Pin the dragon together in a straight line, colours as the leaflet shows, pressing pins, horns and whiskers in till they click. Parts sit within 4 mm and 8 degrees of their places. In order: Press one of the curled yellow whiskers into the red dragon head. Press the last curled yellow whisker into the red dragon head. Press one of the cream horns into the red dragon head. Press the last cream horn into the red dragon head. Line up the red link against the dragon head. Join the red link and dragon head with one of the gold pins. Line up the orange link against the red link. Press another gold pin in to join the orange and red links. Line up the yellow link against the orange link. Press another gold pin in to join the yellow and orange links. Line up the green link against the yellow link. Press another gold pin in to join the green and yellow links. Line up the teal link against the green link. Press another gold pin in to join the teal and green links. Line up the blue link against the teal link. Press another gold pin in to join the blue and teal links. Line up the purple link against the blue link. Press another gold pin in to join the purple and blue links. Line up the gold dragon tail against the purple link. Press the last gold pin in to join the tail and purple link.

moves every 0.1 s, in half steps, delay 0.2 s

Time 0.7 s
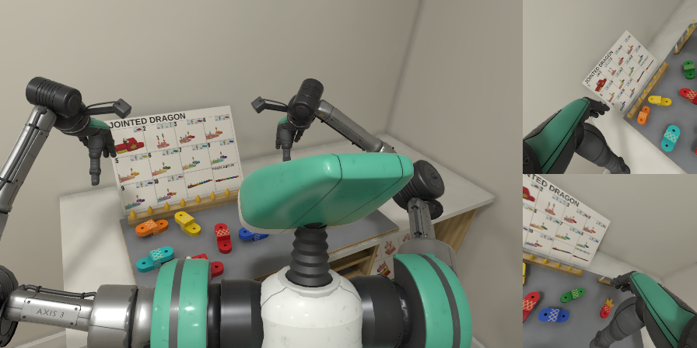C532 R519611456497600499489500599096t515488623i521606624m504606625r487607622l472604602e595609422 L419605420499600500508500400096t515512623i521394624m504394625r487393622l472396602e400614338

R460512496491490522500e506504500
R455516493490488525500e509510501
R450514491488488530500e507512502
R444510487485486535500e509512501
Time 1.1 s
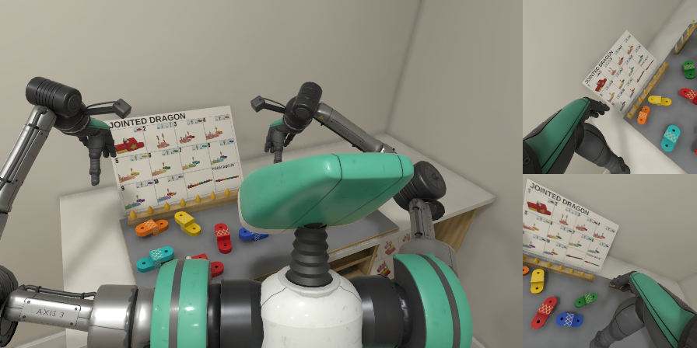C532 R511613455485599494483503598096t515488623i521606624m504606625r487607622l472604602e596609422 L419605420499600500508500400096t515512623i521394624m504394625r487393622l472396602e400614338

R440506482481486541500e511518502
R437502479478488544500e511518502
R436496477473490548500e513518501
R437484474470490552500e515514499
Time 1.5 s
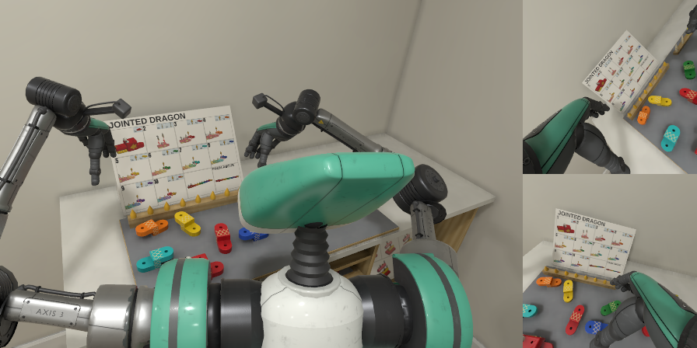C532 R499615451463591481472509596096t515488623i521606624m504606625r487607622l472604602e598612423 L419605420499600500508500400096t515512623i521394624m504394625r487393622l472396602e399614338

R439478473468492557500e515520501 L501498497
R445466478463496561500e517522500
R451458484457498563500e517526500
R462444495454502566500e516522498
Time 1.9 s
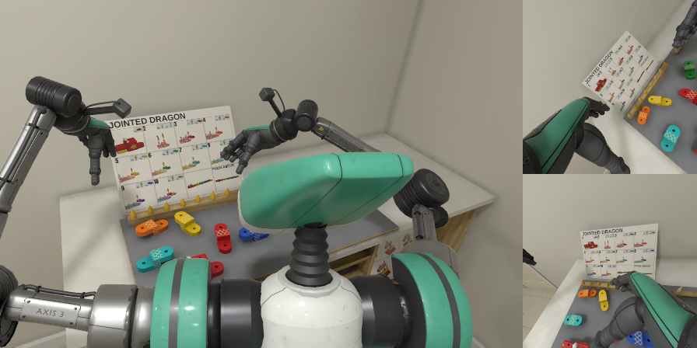C532 R485611446436566461461516591096t515488623i521606624m504606625r487607622l472604602e600615423 L419605420499600500508500400096t515512623i521394624m504394625r487393622l472396602e400613337

R472436504450506567500e518522498
R486432520445510571500e518524498
R502430540442514573500e518526498
R518432560440518573500e518526498
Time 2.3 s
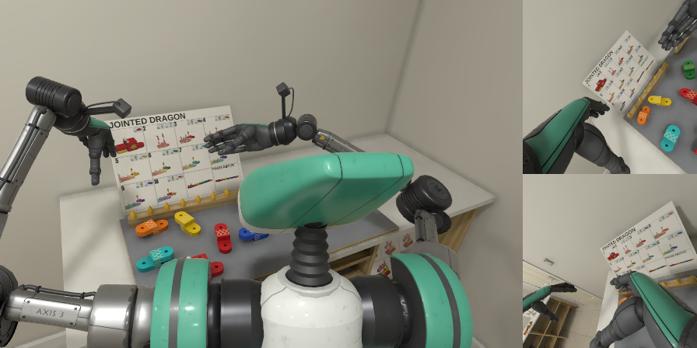C532 R477598445416516449453525585096t515488623i521606624m504606625r487607622l472604602e603619423 L419605420499600500508500400096t515512623i521394624m504394625r487393622l472396602e400613337

R537440578439522572500e518526496
R555450597437526572500e519524495
R572466610435532573500e519522493
R584492618434536569500
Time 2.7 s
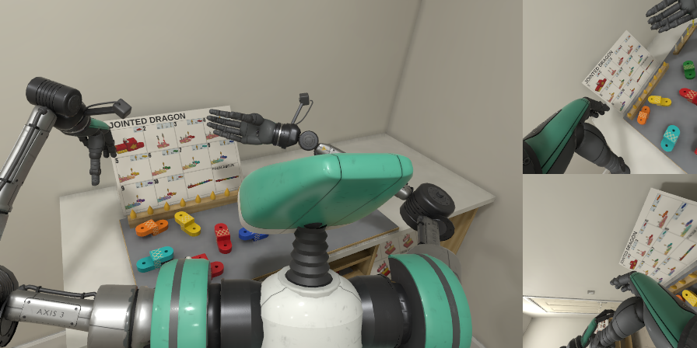C532 R482583458417455466449534579096t515488623i521606624m504606625r487607622l472604602e607625422 L419605420500600500508500400096t515512623i521394624m504394625r487393622l472396602e400614338

R589504614438536570500
R591526609439538567500e502520499
R595550601440542563500e498516501
R602570592441546560500e498514501
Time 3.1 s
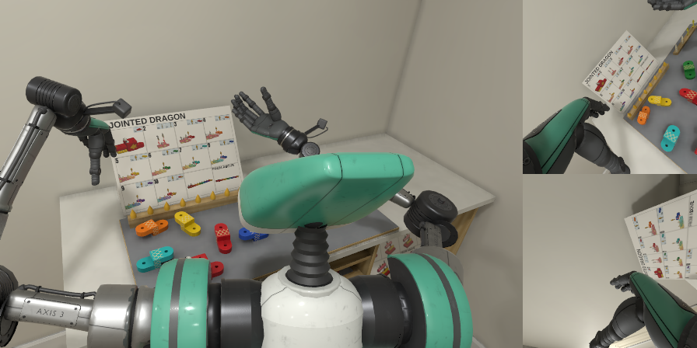C532 R500579483448416512449542575096t515488623i521606624m504606625r487607622l472604602e609629421 L419605420499600500508500400096t515512623i521394624m504394625r487393622l472396602e400613337

R612588584440548558500e498516501
R636592584437552566500e498512501
R669586589431558585500e498504501
R701578582434564603500e502496499
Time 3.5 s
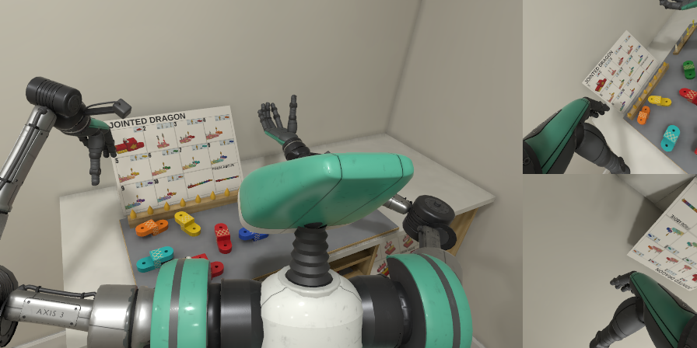C532 R524594503495417556452551572096t515488623i521606624m504606625r487607622l472604602e609632421 L419605420499600500508500400096t515512623i521394624m504394625r487393622l472396602e400614338

R725572566440566616500e519492493
R742564545453564622500e540494481
R749558521465564626500e554496474
R733552497477564623500e560496465
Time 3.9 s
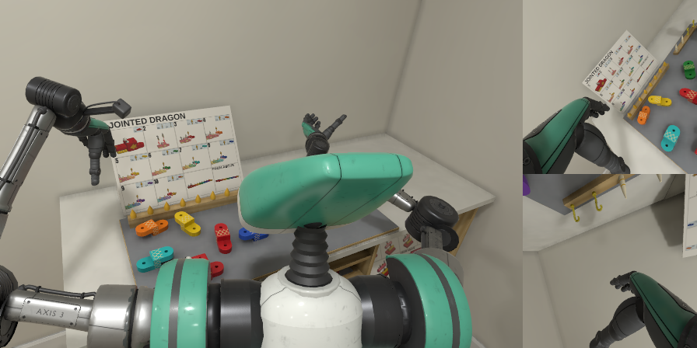C532 R568612518567470568448545572096t515488623i521606624m504606625r487607622l472604602e611632420 L418605420500600500509500400096t515512623i521394624m504394625r487393622l472396602e400613337

R704548476485562616500e557498464
R672538462491560610500e551496464
R643532454494558600500e545496466
R618522450495554591500e540496468
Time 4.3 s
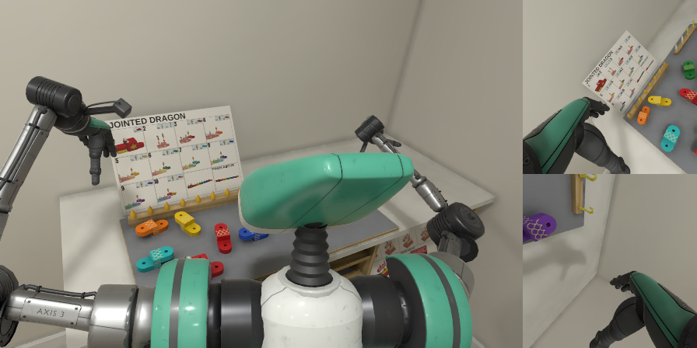C532 R613626515583546532458514590096t515488623i521606624m504606625r487607622l472604602e623632414 L419604420499600500508500400096t515512623i521394624m504394625r487393622l472396602e400613337

R597516451498548582500e538496469
R579506454499542573500e533496469
R565500457500538564500e526498473
R551494460501532555500e523496476
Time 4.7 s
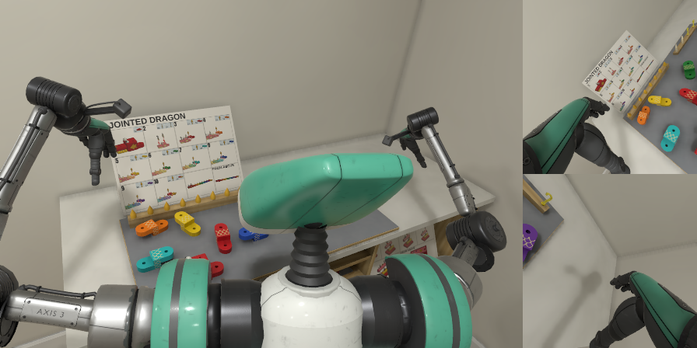C532 R634633504546589506490499599096t515488623i521606624m504606625r487607622l472604602e631631407 L419605420499600500508500400096t515512623i521394624m504394625r487393622l472396602e400614338

R541494466500526545500e520496478
R533492473500520536500
R523492481500516528500
R514494486500510517500
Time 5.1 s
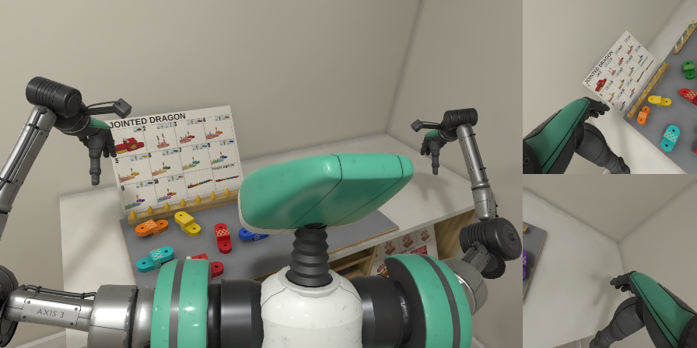C532 R642633496511599500512499599096t515488623i521606624m504606625r487607622l472604602e636631402 L419605420499600500508500400096t515512623i521394624m504394625r487393622l472396602e400614338

R506496493501506508500
R503498497501502502500
hold
hold
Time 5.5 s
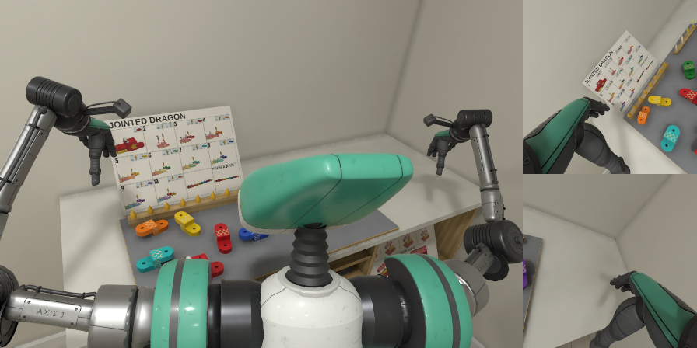C532 R645632494500600500519500598096t515488623i521606624m504606625r487607622l472604602e638630400 L419605420499600500508500400096t515512623i521394624m504394625r487393622l472396602e400614338

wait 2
L496504501
L492510503499498498500
L488518507500494496500e496516501
L483526513500494496500e495522504
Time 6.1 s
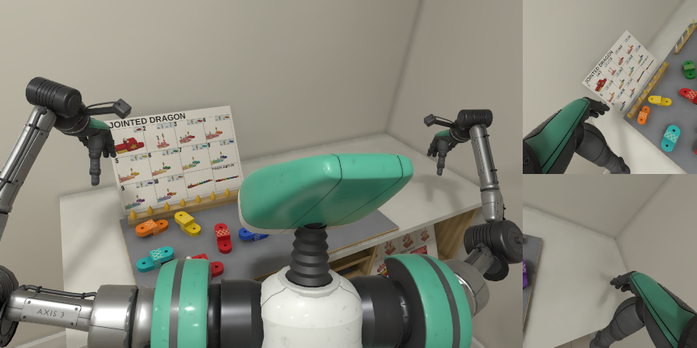C532 R645632494500600500518500598096t515488623i521606624m504606625r487607622l472604602e638630400 L418605420499600500509500400096t515512623i521394624m504394625r487393622l472396602e400614338

L483534517500494494500e494528502
L485542523500494494500e495530508
L491544529500494494500e494534513
L500546534500496496500e493536528
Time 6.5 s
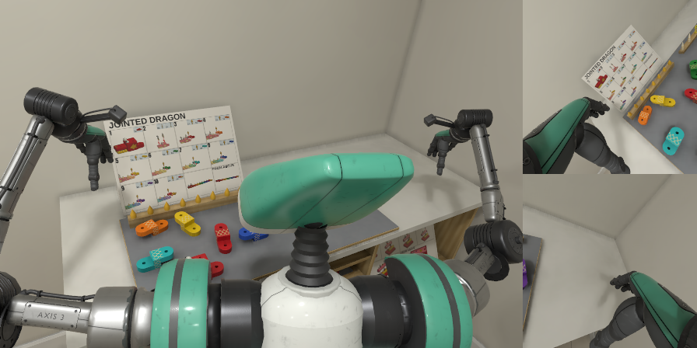C532 R645632494500600500518500598096t515488623i521606624m504606625r487607622l472604602e638630400 L415611423504600500513499401096t515512623i521394624m504394625r487393622l472396602e399618338

L508548540e498536529
L516546543499500498500e496538540
Re502496499 L525540544498502501500e499524539
L532532546500504504500e500516540
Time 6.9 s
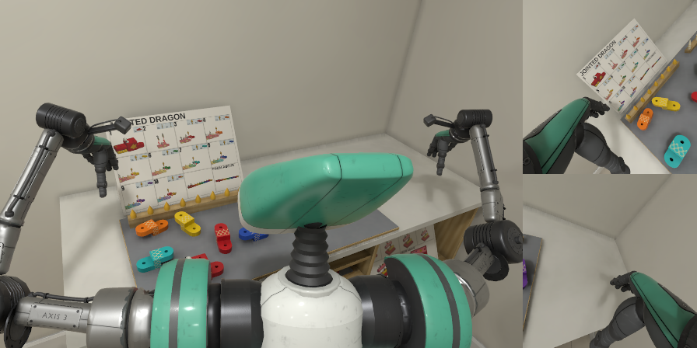C532 R645632494500600500518500598096t515488623i521606624m504606625r487607622l472604602e638630400 L416620430507600500515499401096t515512623i521394624m504394625r487393622l472396602e398625343

R500502500 L536528544500504506500e502508540
L537522542500506506500e503504537
L533518531500504506500e503500526
L528512524502504506500e502496518
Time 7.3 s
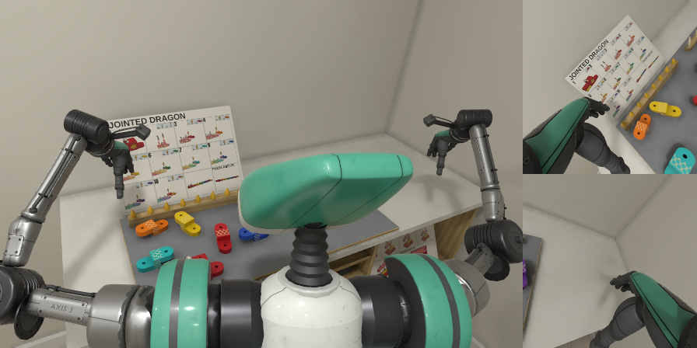C532 R645632494500600500518500598096t515488623i521606624m504606625r487607622l472604602e638630400 L422627439504600499512499401096t515512623i521394624m504394625r487393622l472396602e398629351

L521508518502504506500
L512504510
hold
hold
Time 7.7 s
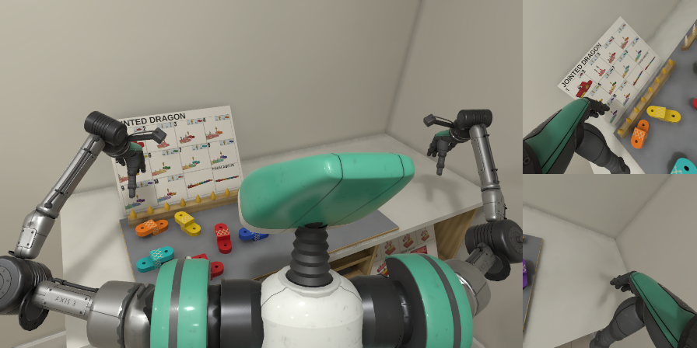C532 R645632494500600500518500598096t515488623i521606624m504606625r487607622l472604602e638630399 L427629444500600500509500400096t515512623i521394624m504394625r487393622l472396602e399629356

hold
hold
hold
B499497506
B498491517
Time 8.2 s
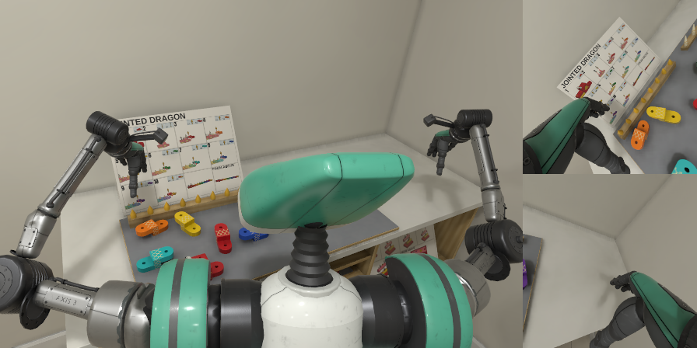C532 R645632494500600500518500598096t515488623i521606624m504606625r487607622l472604602e638630399 L427629444500600500509500400096t515512623i521394624m504394625r487393622l472396602e399629357

B496484531
B495477543
B494471554
L502498499 B493465564
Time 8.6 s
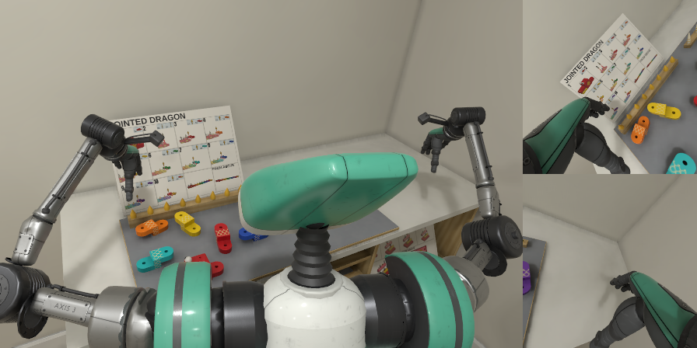C532 R640632498500600500514500599096t515488623i521606624m504606625r487607622l472604602e638630404 L425629439500600500514500401096t515512623i521394624m504394625r487393622l472396602e401629351

B492461573
B492458579
B492456582
B492456582
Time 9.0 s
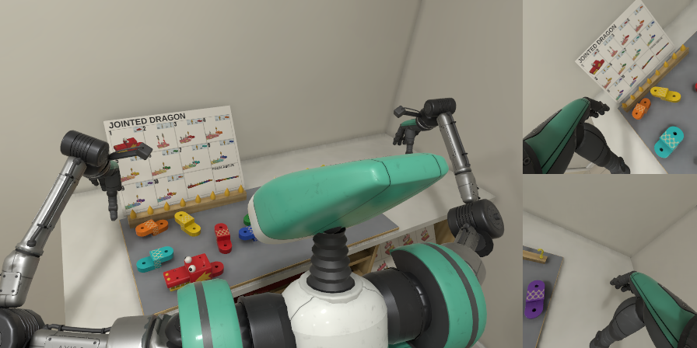C532 R621632514500600500497500600096t515488623i521606624m504606625r487607622l472604602e636630420 L420629418500600500530500405096t515512623i521394624m504394625r487393622l472396602e411629327

B492457580
B492459576
B492463570
B493468561
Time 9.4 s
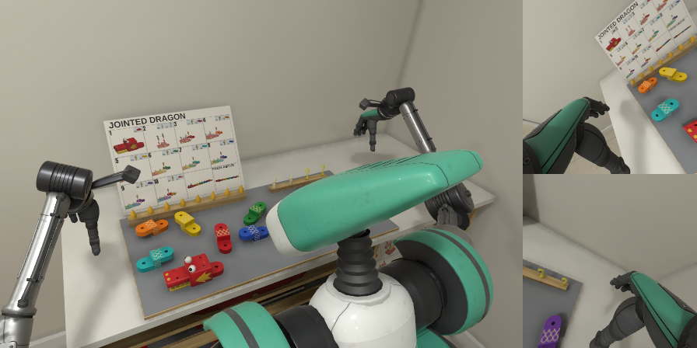C532 R593632529500600500474500597096t515488623i521606624m504606625r487607622l472604602e628630441 L419629390500600500551500414096t515512623i521394624m504394625r487393622l472396602e430629299

B494473550
B496479538
B497487525
hold
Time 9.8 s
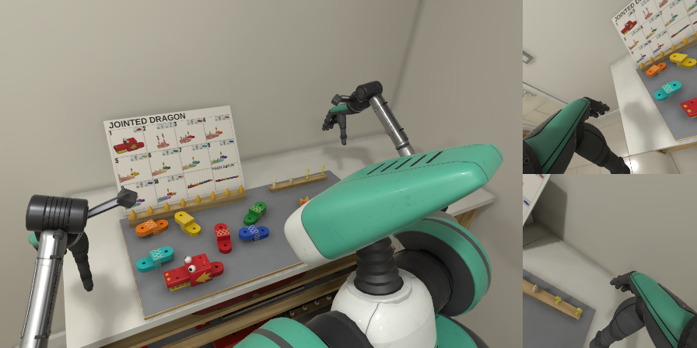C532 R569632536500600500458500591096t515488623i521606624m504606625r487607622l472604602e619630455 L422629369500600500566500424096t515512623i521394624m504394625r487393622l472396602e449629281

hold
hold
hold
hold
